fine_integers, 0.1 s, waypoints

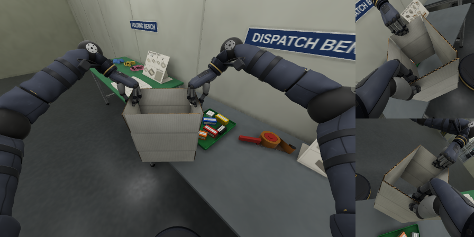R 553 -82 1130, -9 0 -100, -10 99 1, 0, tips 16 40 124, 20 53 125, 5 53 125, -12 53 121, -27 51 109. L 572 199 1120, -13 0 -99, -11 99 1, 0, tips 15 -38 124, 20 -51 125, 4 -52 124, -13 -53 122, -29 -51 110. Base. Head 0 41. Camera 136 -1 1414, 75 0 -66, 0 -100 0
55322,-8225,113015,1607,-30434,-123,0,1554,3990,12360,2001,5277,12462,467,5276,12527,-1195,5258,12098,-2721,5101,10897,57189,19920,111970,1615,-30020,-83,0,1523,-3842,12423,1995,-5075,12524,381,-5232,12434,-1264,-5254,12159,-2852,-5128,10951,0,0,0,1,7208

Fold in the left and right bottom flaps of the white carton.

55203,-8262,113082,1506,-30569,-87,0,1819,6637,11082,1968,4076,11950,455,4452,12158,-1178,4957,11977,-2651,4985,10873,57062,19932,112058,1674,-30012,-50,92,1623,-6542,11223,1939,-3527,11822,471,-4794,12241,-1264,-4954,12059,-2801,-4853,10859,6845,362,1139,108,7191
